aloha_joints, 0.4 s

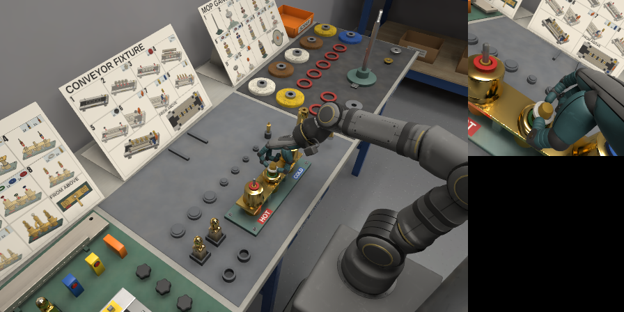R joints 0 -27 -20 133 28 46 -31, 369 -14 87, -2 34 -94, 100 4 0, 14, tips 14 20 91, 15 57 92, 5 37 56. Torso joints 353. Base. Camera 85 541 779, 41 -56 -72, -81 -59 -1
[-0.008, -0.464, -0.346, 2.317, 0.493, 0.803, -0.533, 0.17, 0.014, 0.020, 0.091, 0.015, 0.057, 0.092, 0.005, 0.037, 0.056, 0.353, 0.000, 0.000, 0.000]

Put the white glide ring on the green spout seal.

[-0.111, -0.357, -0.611, 2.334, 0.792, 0.917, -0.769, 0.13, 0.015, 0.022, 0.089, 0.015, 0.053, 0.090, 0.005, 0.037, 0.056, 0.353, 0.000, 0.000, 0.000]
